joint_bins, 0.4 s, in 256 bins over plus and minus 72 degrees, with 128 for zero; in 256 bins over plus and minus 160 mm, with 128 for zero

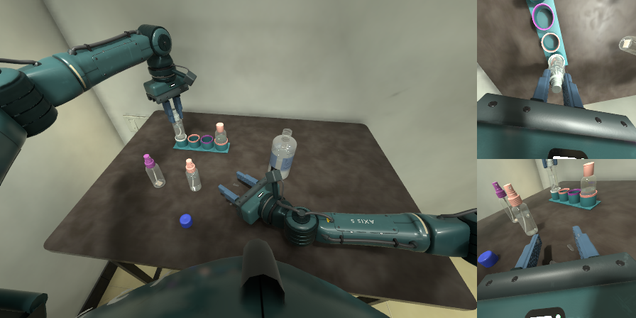R joints 55 36 -97 119 -30 -37 -91, 424 53 34, 63 75 -21, 76 -65 0, 56. L joints 94 30 -89 56 91 -94 -95, 606 252 118, 0 0 -100, -86 51 0, 22. Torso joints 269. Base. Head 5 45. Camera 110 7 442, 70 6 -71, 9 -100 0

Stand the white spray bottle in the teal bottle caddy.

128 128 128 128 128 128 128 131 128 128 128 128 128 128 128 0 128 128 128 128 128 128
